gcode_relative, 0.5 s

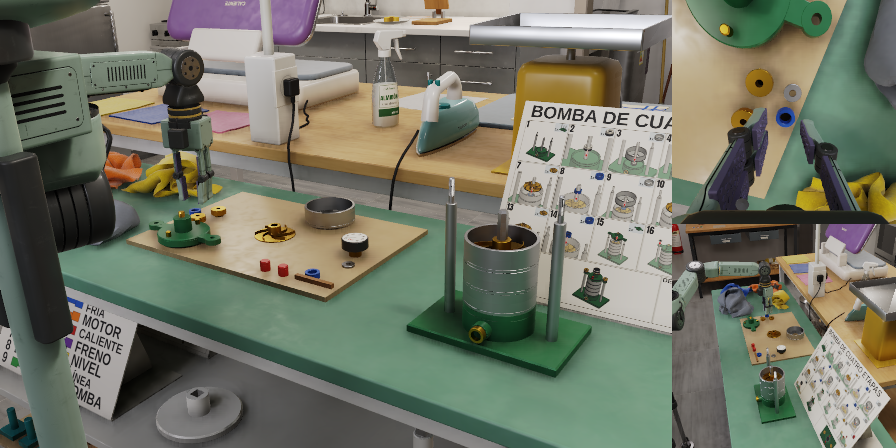R 720 310 58, 0 0 -100, -32 95 0, 35. Base. Camera -210 -719 495, 75 55 -36, 58 -81 -4

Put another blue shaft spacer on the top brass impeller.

G91 G1 X-0.8 Y1.4 Z-18.1
